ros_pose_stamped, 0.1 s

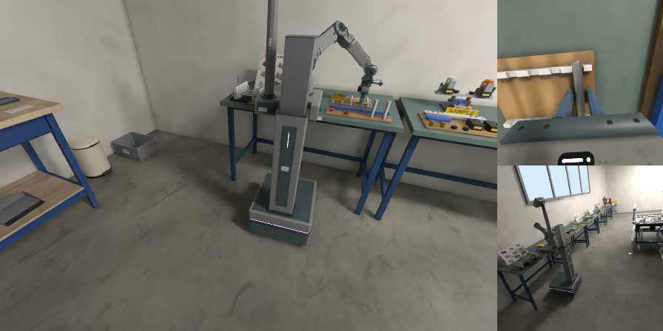R 473 -406 29, 0 0 -100, -100 8 0, 27. Base. Camera -1295 -133 569, 78 26 -57, 31 -95 0
pose: {position: {x: 0.4727, y: -0.4064, z: 0.0285}, orientation: {x: -0.678, y: 0.735, z: 0.002, w: 0.002}}
gripper: {position: 0.0274}
base: {forward: 0.0000, left: 0.0000, turn_left: 0.000}

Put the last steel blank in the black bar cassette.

pose: {position: {x: 0.4728, y: -0.4064, z: 0.0284}, orientation: {x: -0.678, y: 0.735, z: 0.002, w: 0.002}}
gripper: {position: 0.0004}
base: {forward: 0.0001, left: 0.0000, turn_left: 0.000}
